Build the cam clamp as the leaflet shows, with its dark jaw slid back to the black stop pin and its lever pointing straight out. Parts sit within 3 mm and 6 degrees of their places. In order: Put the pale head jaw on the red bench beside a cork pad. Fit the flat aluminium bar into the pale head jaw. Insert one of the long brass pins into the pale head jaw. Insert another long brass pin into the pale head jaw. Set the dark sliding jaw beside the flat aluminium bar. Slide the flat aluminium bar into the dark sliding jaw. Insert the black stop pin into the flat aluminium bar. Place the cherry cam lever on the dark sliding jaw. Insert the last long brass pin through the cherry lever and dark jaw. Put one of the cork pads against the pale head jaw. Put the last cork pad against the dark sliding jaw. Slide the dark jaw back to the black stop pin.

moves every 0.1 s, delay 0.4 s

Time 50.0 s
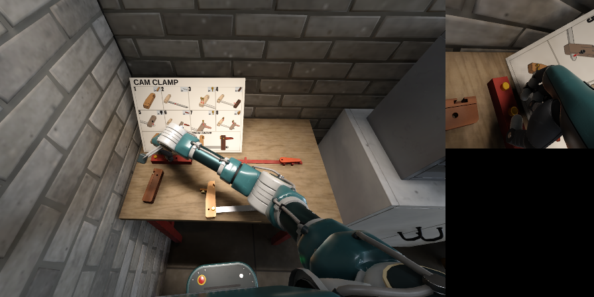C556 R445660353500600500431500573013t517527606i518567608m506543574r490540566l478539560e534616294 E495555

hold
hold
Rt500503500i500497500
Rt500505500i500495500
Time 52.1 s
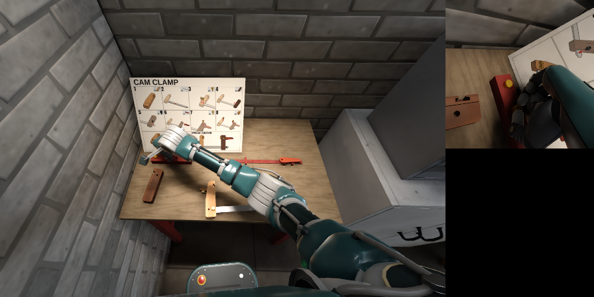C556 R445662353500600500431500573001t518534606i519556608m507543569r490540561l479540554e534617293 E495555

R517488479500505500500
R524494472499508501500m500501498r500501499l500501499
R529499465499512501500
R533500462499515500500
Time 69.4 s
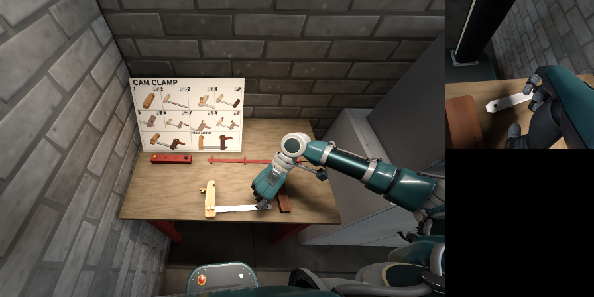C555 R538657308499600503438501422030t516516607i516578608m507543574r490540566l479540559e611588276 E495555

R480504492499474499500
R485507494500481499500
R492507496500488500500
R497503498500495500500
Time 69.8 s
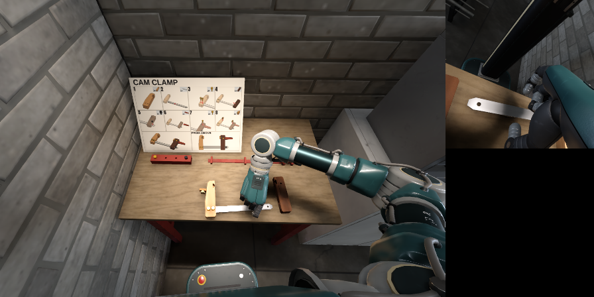C556 R529657304499600501482501402030t516516607i516578608m507543574r490540566l479540559e599595287 E495555

hold
R499500499
hold
hold
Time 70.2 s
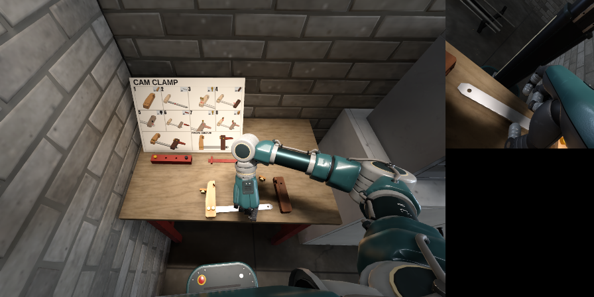C556 R525659302500600500507500400030t516516607i516578608m507543574r490540566l479540559e590599293 E495555

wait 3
R500507498t501505500i500496500
R500514498e499501499
R500519498i500495500
R500519500t500503500i500495500
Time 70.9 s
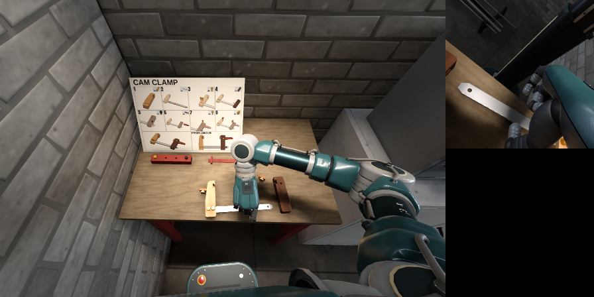C556 R525660302500600500507500400030t516516607i516578608m507543574r490540566l479540559e589599293 E495555

R500517499i501495500
R499511499t500502500
R499505499
hold
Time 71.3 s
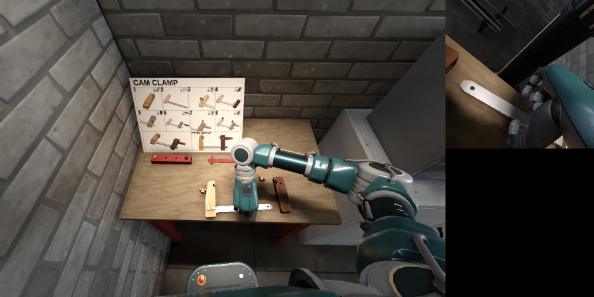C555 R525665302500600500507500400023t517520607i516574608m507543574r490540566l479540559e589600293 E495555

R499500499t500501499i500497499r500500499
Ri499500500r500501500
Ri500498499l500499500
Rt500501500i500498500r500500501
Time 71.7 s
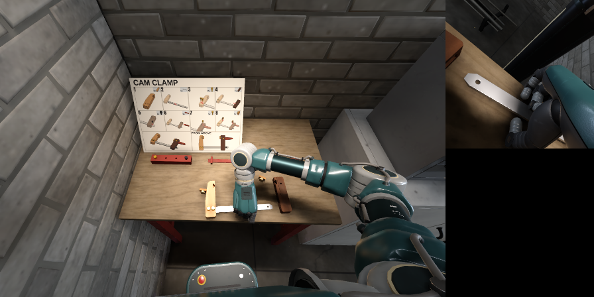C556 R525670302500600500507500400018t517523607i517569608m507543574r490540566l479540559e588602292 E495555

Rt501504500i501495500
Rt501504500
Rt501504500i501495500
Rt500503500i500495500
Rt500503500i500495500
Rt500499500i500499500
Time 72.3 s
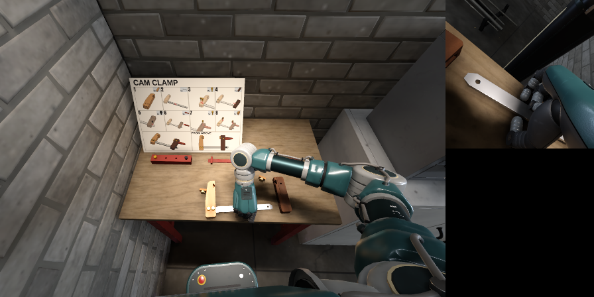C556 R525670302500600500507500400014t517525606i517565607m507543574r490540566l479539559e588602292 E495555

Rt500502499i500498498m500500499r500500498
Rt501504498i501496497m500500497r500500497l501500497
Rt500505498i501495497r500500497
Rt500506498i501493498m500500497r500500497
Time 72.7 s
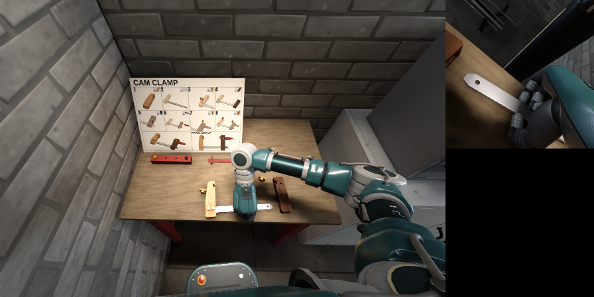C555 R525670302500600500507500400008t517529607i518561608m507543574r490540566l479539559e588602292 E495555

Ri501493497m500500497r500500497l501501497
Rm500500497r500500497
Rm500500497r500500497l500500498
Rm500500497l501499500
hold
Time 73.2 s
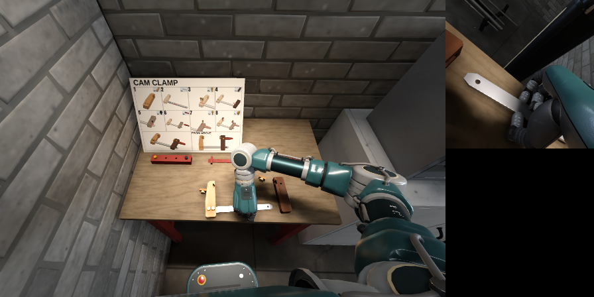C556 R525670302500600500507500400006t518531606i518561608m507543571r490540563l479539557e588602292 E495555

Rt500504498
hold
hold
hold
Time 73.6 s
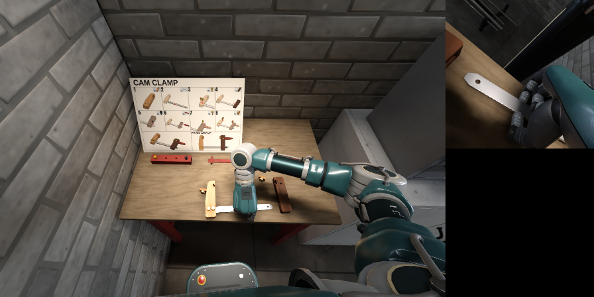C556 R525670302500600500507500400006t518531606i518561608m507543567r490540560l479539554e588602292 E495555

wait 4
R500498499500500498500
R501497499500500497500
R504496499500500497500
R507497499500500497500
R510498500
R510499500
R508499500
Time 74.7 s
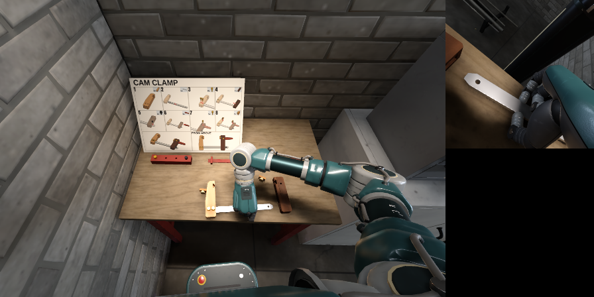C556 R525669302502600500507500400006t518531607i518561608m507543566r490540560l480539554e587602292 E495555

R506499499
R506499499
R508500499
R509500500
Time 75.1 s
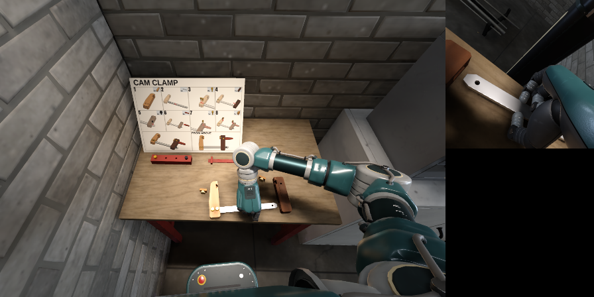C556 R529669302505600500507500400006t517531607i518561608m507543566r490540560l480539554e589600292 E495555

R510500500
R512500500
R514500500
R515500500
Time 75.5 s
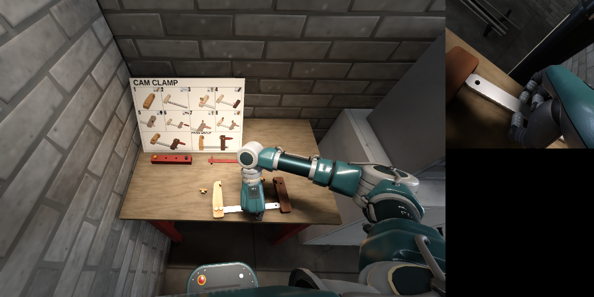C556 R532669302505600500507500400006t517531607i518561608m507543566r490540560l480539554e592599290 E495555

R517500500
R517500500
R517500500
R515500500
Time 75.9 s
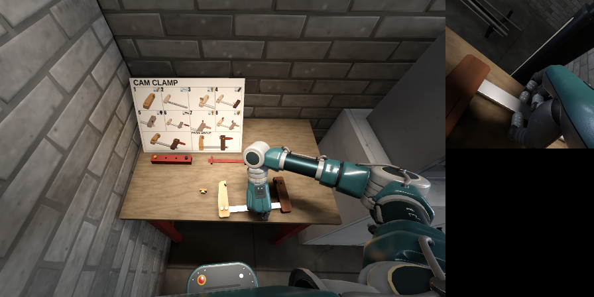C555 R538669303504600500507500400006t517531607i518561608m507543566r490540560l480539554e595598289 E495555

R513500500
R509500500
R506500499
R503500499
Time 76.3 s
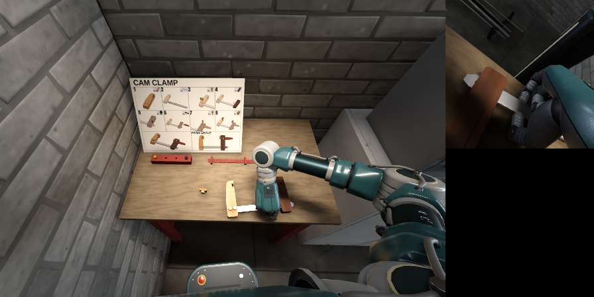C555 R545669303504600500507500400006t517531607i518561608m507543566r490540560l480539554e599595286 E495555

hold
hold
hold
Rt500502499i501496498l500499500
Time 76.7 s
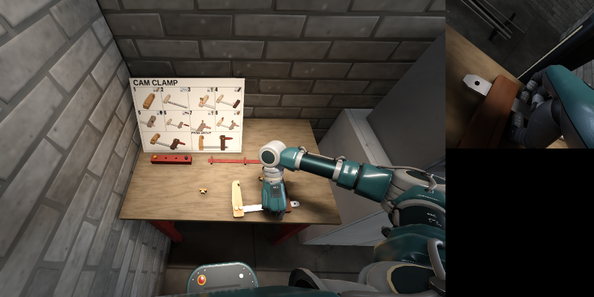C555 R549669303505600500507500400006t517531607i518561608m507543566r490540560l480539554e602594285 E495555

Rt499500500i500499500l500500501
Rt500499500i500501500l500501500
Rt500498500i500501500l500501500
Rt500497501i500502500
Rt500496501i500502500
Rt500494501i499507500m500500503r500500502l500500502
Rt500497499i499505499m500500506r500499503l500500504
Rm500500506r500500502
Ri500501500m499500505r500500502
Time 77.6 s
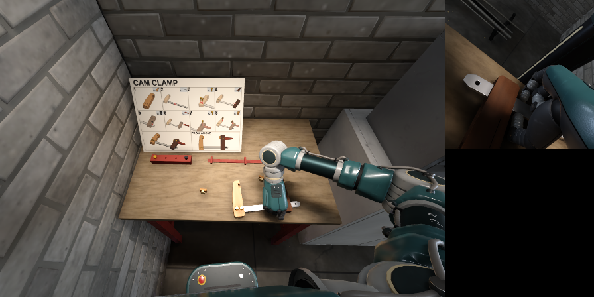C555 R550669303505600500507500400009t517529607i518563608m507543566r490540559l479539554e602594284 E495555

R499496499r500500502l500500502
R499491499
R498485500r500500502
R497482501m500500501
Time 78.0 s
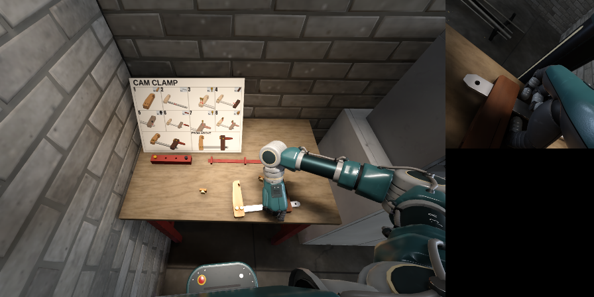C555 R550669303505600500507500400017t517524607i517569607m507543571r491539562l479539558e602594284 E495555

R491480505500503500500r500500502
R481479510500507500500r500501501
R470482516501514499500
R461488521501522499500
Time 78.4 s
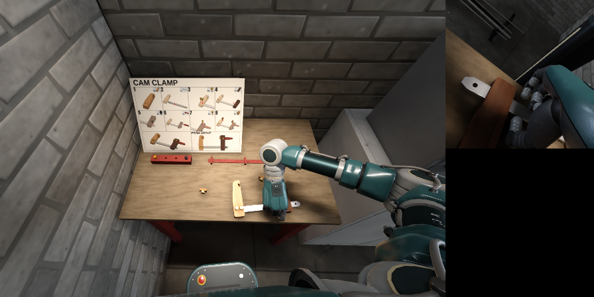C555 R549666303504600500507500400017t517524607i517569608m506543573r491539564l478539559e602592284 E495555

R457493523500529500500e482506515
R457497523500533500500
R460499522501535500500
R461500521501536500500
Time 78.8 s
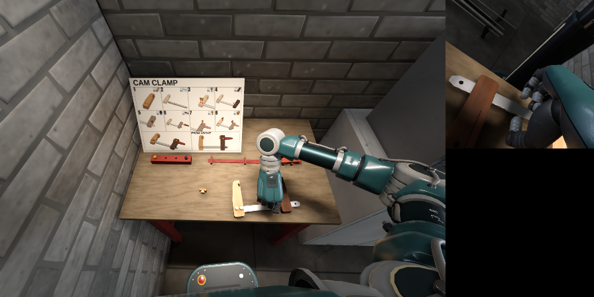C555 R542658308505600500497500400017t517524607i517569608m506543574r491540566l479539559e600592288 E495555

R463500520501535500500
R464501519502535500500
R465500519502535500500
R465500519502535500500
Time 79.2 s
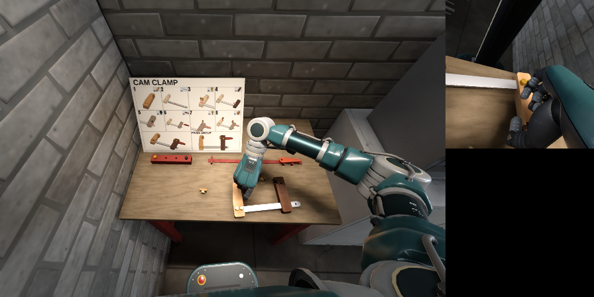C556 R525656317505600498453501412017t517524607i517569608m506543574r491540566l479539559e592595293 E495555

R465500519502536500500
R465501519502536500500
R464500519502535500500e489507503
R464500519503535500500
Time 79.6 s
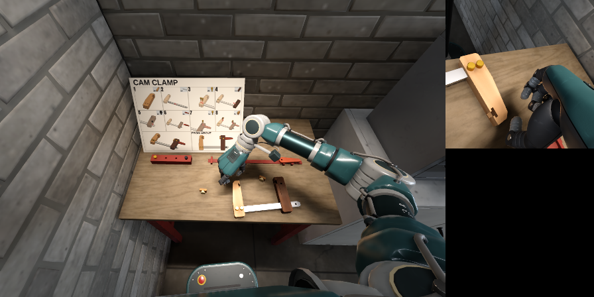C556 R510656326504600497416502446017t517524607i517569608m506543574r491540566l479539559e588599293 E495555

R462500520503535500500
R461500520503535500500
R461500520502533500500
R463500519502530500500
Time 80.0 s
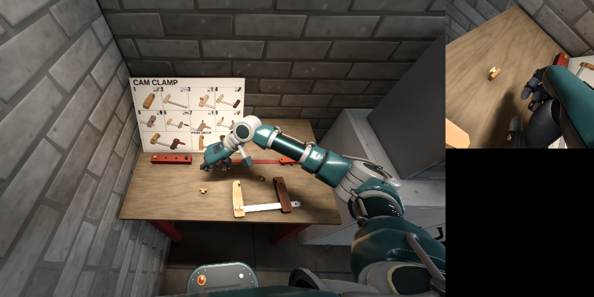C556 R495656335503600496400503494017t517524607i517569608m506543574r491540566l479539559e584602294 E495555

R467500518503525500500
R471500515503520500500
R478502511502514500500
R485504507502510500500
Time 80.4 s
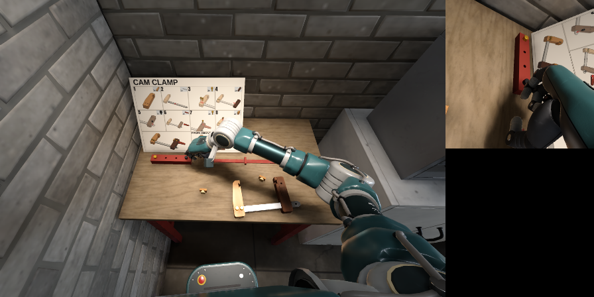C556 R480655343501600497409502542017t517524607i517569608m506543574r491540566l479539559e573607296 E495555

R491504504501506500500
hold
hold
hold
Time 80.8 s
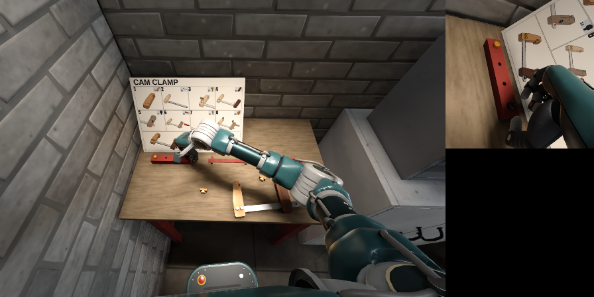C556 R468656350500600499426501567017t517524607i517569608m506543574r491540566l479539559e560612297 E495555

hold
R499501499t500502500i500498500
R499502499t500503499i500497499m500500499
R499504499t500502500i500498500m500501500
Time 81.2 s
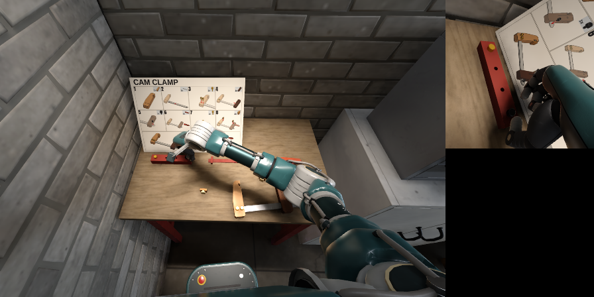C556 R466657352500600499429500571017t517524607i517569608m506543574r491540566l479539559e557613297 E495555

R500506499t500501499i500498499
R500507499t501500500i500500501
R499508499501500499500
R499507499
R499506499i500500499
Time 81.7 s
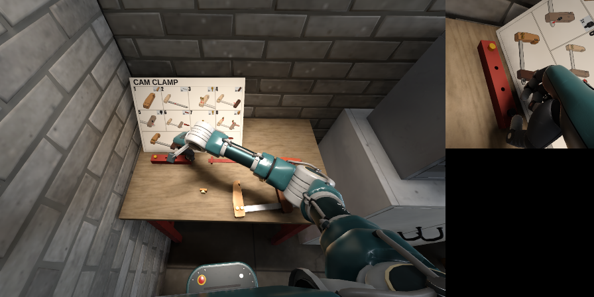C556 R466658352500600500429500571014t517527606i517567607m506543574r491540566l479539559e556613297 E495555

Rt499500500
R499501498
R499500498
hold
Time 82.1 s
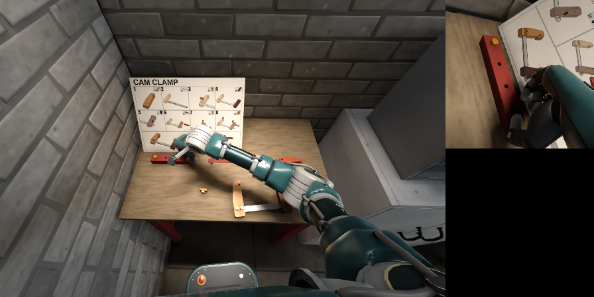C556 R466661352501600500429500571014t518527606i517567608m506544574r491540566l479539559e556614296 E495555

Rt500502500i500498500
Rt500505500i500495500
hold
Ri501495500
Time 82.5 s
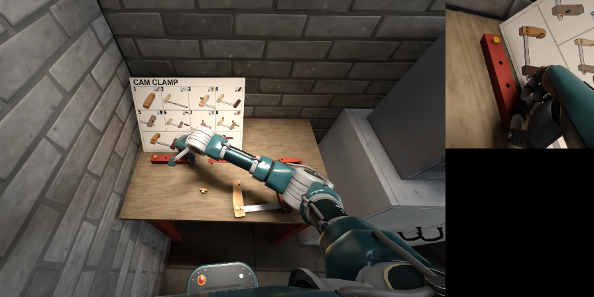C556 R466662352501600500429500571014t517527606i517567607m506544574r491540566l479539559e556614296 E495555

Ri501495500
Rt500501500i500495500
Rt500502500i500495500
Rt500503500i500495500
Rt501503500i501495500
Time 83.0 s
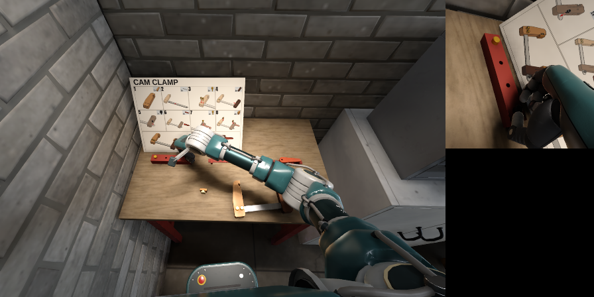C556 R466662352501600500429500571007t517531606i518563608m506544574r491540566l479539559e556614296 E495555

Rt500499500i500499500
Rt501501499i501497498m500500499l500500499
Rt501503498i501497497m500500497r499500497l501500497
hold
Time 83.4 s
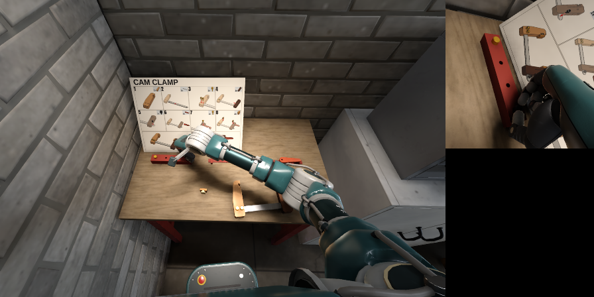C556 R466662352500600500429500571002t517534606i518557608m506544574r491540566l479539559e556614296 E495555

Rt500505498i500495498m500500497r500500497l501501497
R499499499m500500497r500500497l501500498
R499496499m500500497l500500498
R499493499m500500497r500500497l500500498
R500490500
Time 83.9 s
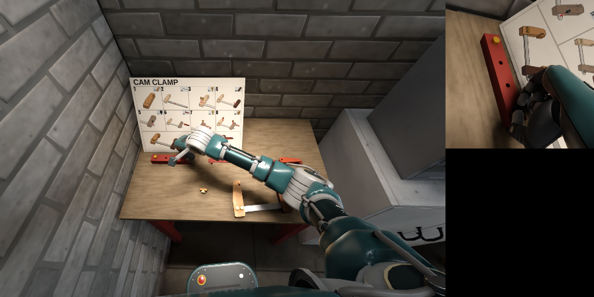C556 R466662352501600500429500571002t518534606i519557608m506544572r490540563l479539557e556614296 E495555

R500488499i501495497m500500497r500501497l500501498
R503487498
R507487495500501500500m500500497r500501498l500501498
R516490491500502500500
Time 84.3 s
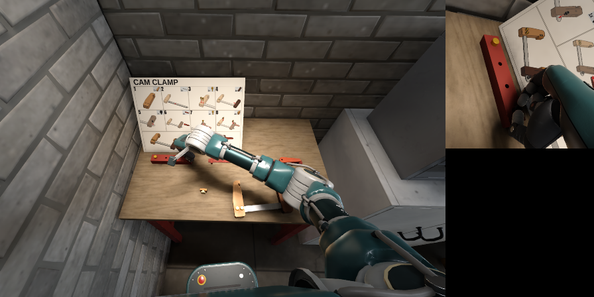C556 R466660352501600500429500571002t518534607i518556608m506544568r490540560l479539554e556614296 E495555

R525494487500504500500
R535497484499506500500m500501499r499501499l500501499
R541499481499507500500
R545500478499508499500
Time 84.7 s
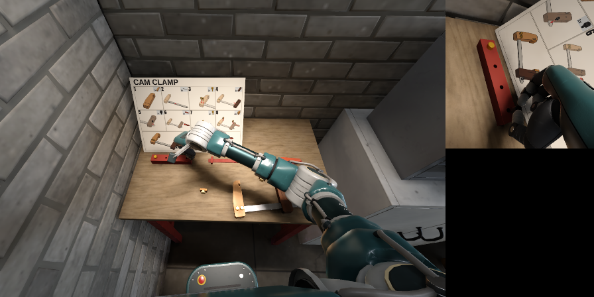C556 R468655351500600500430500571002t518534607i518556608m506544565r490541558l478541552e558613297 E495555

R547500477500509499500e543496475
R548500477500510499500
R549500477499511500500
R549501477499512500500
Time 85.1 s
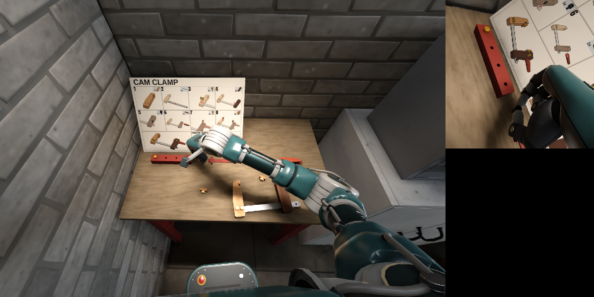C556 R481654345500600500435500576002t518534607i518556608m506545563r490542556l478542551e571614290 E495555

R549501476499512499500
R549500476499512499500
R549500477499512499500
R549500477499512499500
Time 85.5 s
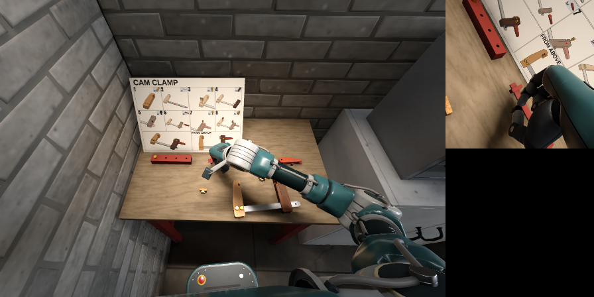C556 R501654336500600500447500585002t518534607i518556608m506545563r490542556l478542551e589612279 E495555

R549500477499511499500r500501500e536464471
R549500477500511499500t500503498i501497498m500500501r500501501l501500501e535457473
R549500477500511499500t500502498m500499503r500500502l501499502
R547500477499510499500r500499503l501499503
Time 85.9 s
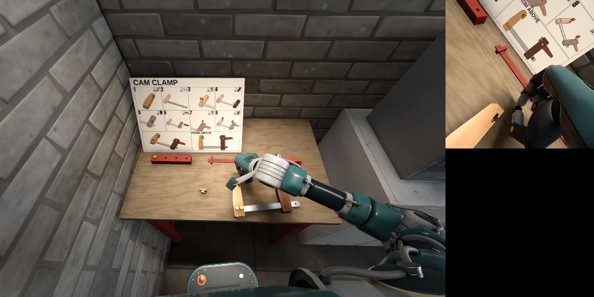C555 R522654326500600498463502593002t518534607i518556608m506545563r490542556l478542551e605605265 E495555

R545500478499509499500m500499503
R541500481500507499500
R536500483500506499500
R529503486
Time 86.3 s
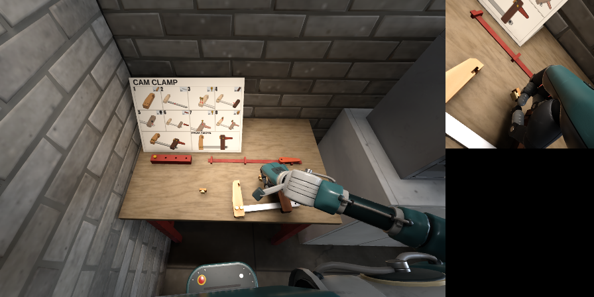C555 R543654317501600498478502598002t518534607i519557608m506545564r490543557l478541552e619588253 E495555

R523506488499503500500
R515509492
R508510495
R502509497
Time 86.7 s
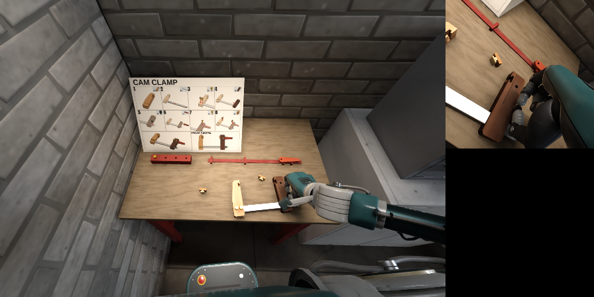C555 R561654310501600497489503599001t518534606i519557608m506544567r490542560l479541554e626567249 E495555

R500507499
hold
R499501500
hold
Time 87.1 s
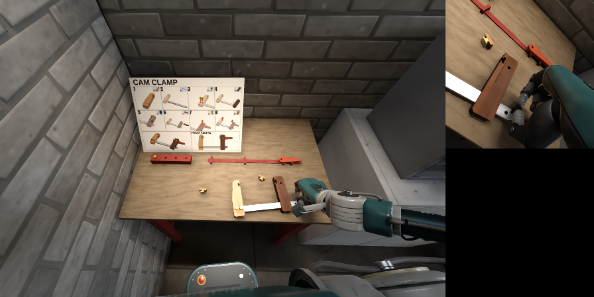C555 R568657306501600497491503600001t518534606i519557608m506544567r490542560l479541554e627560249 E495555

hold
hold
hold
hold
R499499500
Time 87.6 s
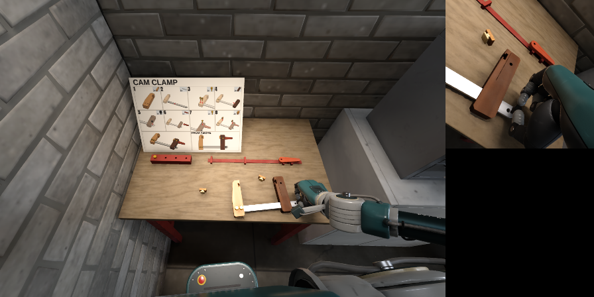C555 R568659306501600496491504600001t518534606i519557608m506544567r490542560l479541554e627561248 E495555

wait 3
R498501499505500502500
R497502498509500503500
R497503498507500503500
R498503499
R499504500
R500504500
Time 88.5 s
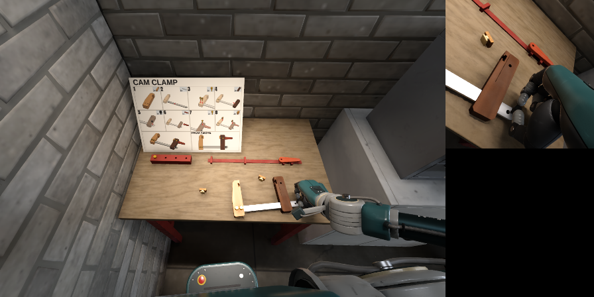C555 R568660306499600501491499600001t518534606i519557608m506544567r490542560l479541554e627561248 E495555

R500503500
R499502499
hold
hold
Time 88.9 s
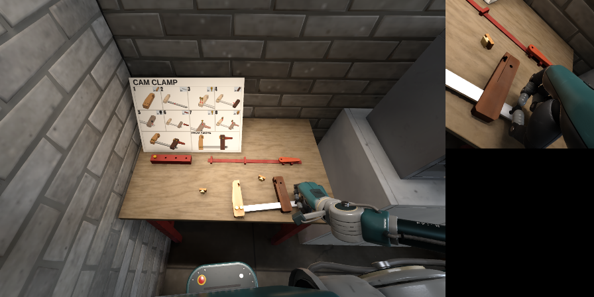C555 R568661307497600505492495600001t518534606i519557608m506544567r490542560l479541554e627562248 E495555

R499500500
hold
hold
R499501499
R499502499
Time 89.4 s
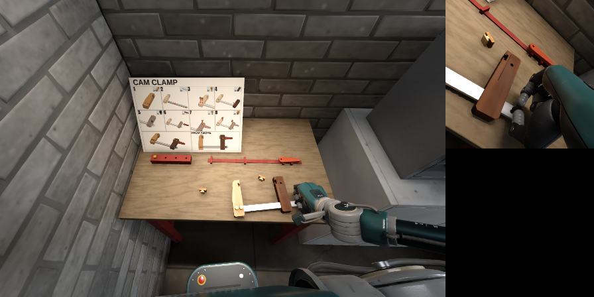C555 R568662306497600505492495600001t518534606i519557608m506544567r490542560l479541554e627563247 E495555

R499502499
hold
hold
hold
R499501500
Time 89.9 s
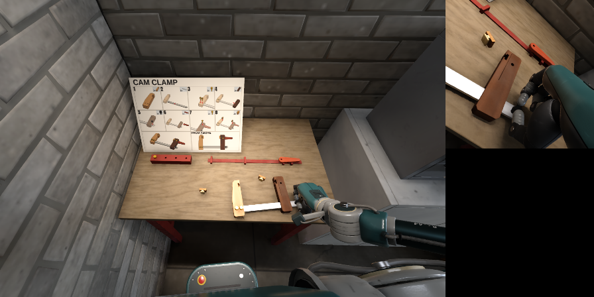C555 R568663306497600505492495600001t518534606i519557608m506544567r490542560l479541554e627564247 E495555

R499503500
R499504500
R499503499
hold
hold
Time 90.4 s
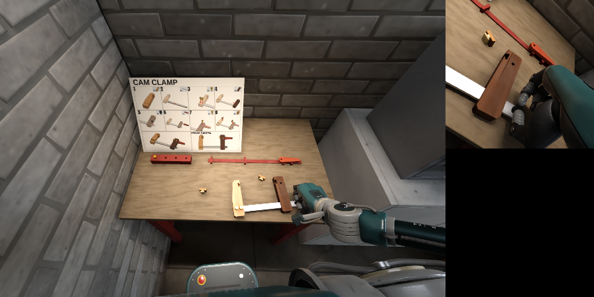C555 R568663307497600505492495600001t518534606i519557608m506544567r490542560l479541554e627564247 E495555

hold
Rt499501500i500498499
Rt500500501i500499500
Rt500499500i500501500
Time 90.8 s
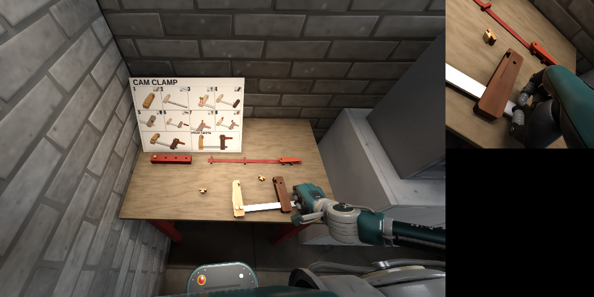C555 R568664307497600505491495599001t518534606i519557608m506544567r490542560l479541554e627565247 E495555

Rt500498500i500502500
Rt500497501i500503500
Rt500496500i499505500m500500501r500500501
Rt500492500i499510500m500500504r500500502l500499502
Rt499492500i498510499m500500505r500500503l500498503
Rt500495500m500500505r500500503l500498503
